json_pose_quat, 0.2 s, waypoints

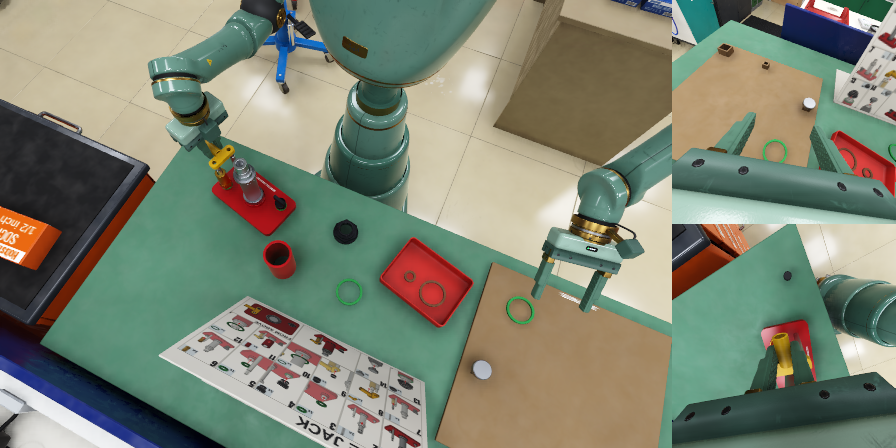R 440 -167 135, 0 0 -100, -100 5 0, 19. L 312 584 164, 74 27 -62, 35 -94 0, 76. Base. Camera 660 321 853, -30 -21 -93, -58 81 1
{"right": {"position": [0.440, -0.167, 0.135], "rotation": [0.000, 0.688, -0.725, -0.001], "gripper": 0.019}, "left": {"position": [0.312, 0.584, 0.164], "rotation": [0.078, -0.885, -0.157, -0.431], "gripper": 0.076}, "base": [0.000, 0.000, 0.000]}

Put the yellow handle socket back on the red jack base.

{"right": {"position": [0.440, -0.167, 0.134], "rotation": [-0.001, 0.689, -0.725, -0.001], "gripper": 0.013}}
